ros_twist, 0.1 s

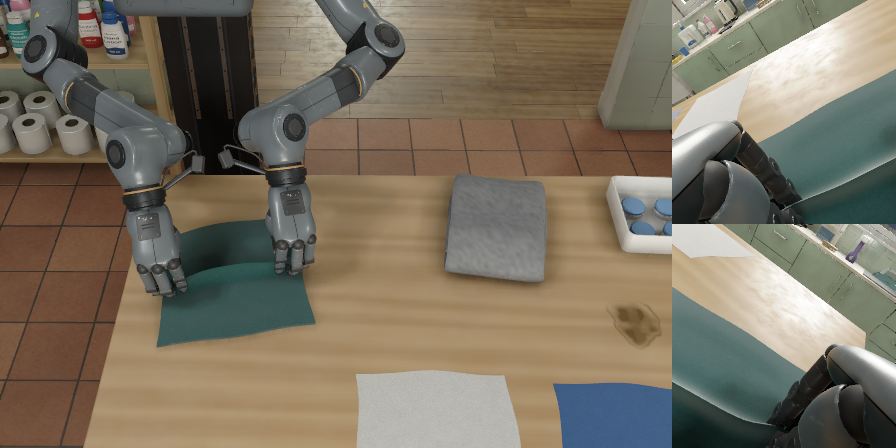R 736 62 880, 2 11 -99, 99 15 4, 0, tips 17 34 124, 24 50 125, 6 49 124, -13 48 121. L 694 226 880, 6 -9 -99, -95 -32 -3, 2, tips 17 -32 124, 24 -50 125, 6 -51 125, -13 -48 121. Camera 1507 310 1803, -70 0 -71, 0 100 0

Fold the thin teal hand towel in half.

right_twist: {linear: {x: 0.011, y: 0.001, z: 0.073}, angular: {x: 0.00, y: 0.00, z: 0.00}}
right_gripper: {position: 0.000}
right_thumb: {thumb_x: 0.000, thumb_y: 0.000, thumb_z: 0.000}
right_index: {index_x: 0.000, index_y: 0.000, index_z: 0.000}
right_middle: {middle_x: 0.000, middle_y: 0.000, middle_z: 0.000}
right_ring: {ring_x: 0.000, ring_y: 0.000, ring_z: 0.000}
left_twist: {linear: {x: 0.007, y: -0.005, z: 0.072}, angular: {x: 0.00, y: 0.00, z: 0.00}}
left_gripper: {position: 0.000}
left_thumb: {thumb_x: 0.000, thumb_y: 0.000, thumb_z: 0.000}
left_index: {index_x: 0.000, index_y: 0.000, index_z: 0.000}
left_middle: {middle_x: 0.000, middle_y: 0.000, middle_z: 0.000}
left_ring: {ring_x: 0.000, ring_y: 0.000, ring_z: 0.000}
